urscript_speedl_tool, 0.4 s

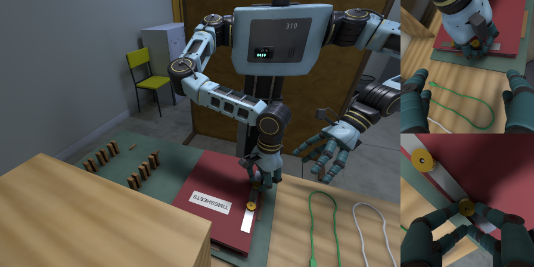R 168 465 397, 0 100 0, -45 0 89, 18, tips 18 -18 131, 19 17 131, -19 6 127, -19 -6 127. L 283 380 380, -64 73 -21, 12 37 92, 112, tips 18 66 131, 19 -66 131, -19 -67 131, -19 66 131. Base. Camera 519, -3 57 82, 100 5 0

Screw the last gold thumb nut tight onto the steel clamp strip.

speedl(in_tool([0.014, -0.035, 0.002, 0.00, 0.00, 2.09]), a=5) # right
rq_move(248) # right
set_thumb([0.000, -0.008, 0.003]) # right
set_index([0.000, 0.013, 0.008]) # right
set_middle([0.000, 0.011, 0.006]) # right
set_ring([0.000, -0.014, 0.009]) # right
speedl(in_tool([0.000, 0.000, 0.000, 0.00, 0.00, 0.00]), a=5) # left
rq_move(0) # left
set_thumb([0.000, 0.000, 0.000]) # left
set_index([0.000, 0.000, 0.000]) # left
set_middle([0.000, 0.000, 0.000]) # left
set_ring([0.000, 0.000, 0.000]) # left
set_base([0.000, 0.000, 0.000])
